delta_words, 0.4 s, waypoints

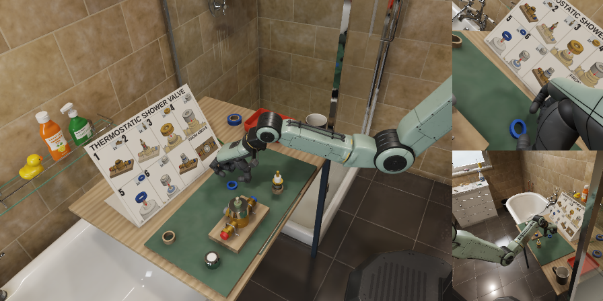R -50 825 816, 0 100 0, -91 0 41, 27, tips 22 24 129, 22 88 130, 8 53 90, -13 48 80. Camera 1691, -6 65 76, 100 9 0

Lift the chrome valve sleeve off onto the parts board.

R up 12 tipaway 0 open 1t500500500i500500500m500500500r500500500
